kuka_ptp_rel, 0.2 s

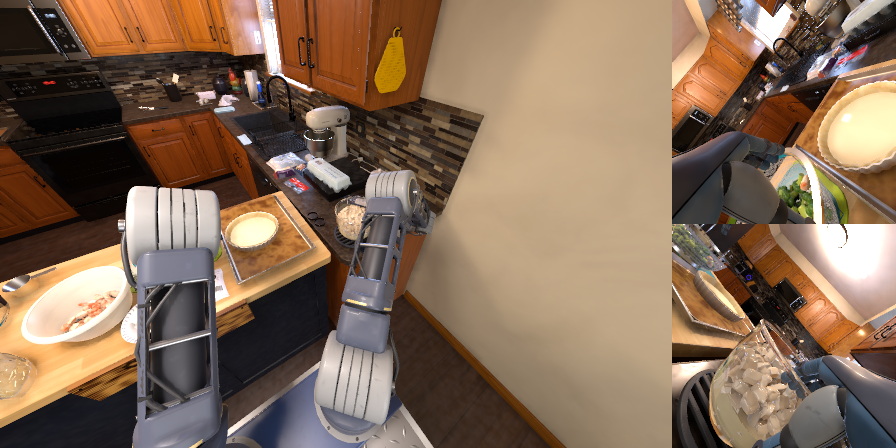R joints 48 59 -24 89 96 81 -141, 604 -551 1059, 45 14 -88, 84 26 47, 78, tips 13 -6 104, 17 84 105, 3 85 105, -11 84 102. L joints -34 42 -36 102 -56 -26 67, 822 15 1140, 25 -7 -97, -93 25 -26, 81, tips 13 10 103, 18 -89 104, 3 -89 105, -11 -90 102. Torso joints 706. Camera 131 -48 1702, 60 -41 -69, -56 -83 0

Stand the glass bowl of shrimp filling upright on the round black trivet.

R: GRIP(67.5)
R: SET_thumb({thumb_x 0.1, thumb_y 2.2, thumb_z -0.4})
R: SET_index({index_x -0.5, index_y -2.9, index_z -0.4})
R: SET_middle({middle_x 0.0, middle_y -4.9, middle_z 0.3})
R: SET_ring({ring_x 0.0, ring_y -2.7, ring_z 0.5})
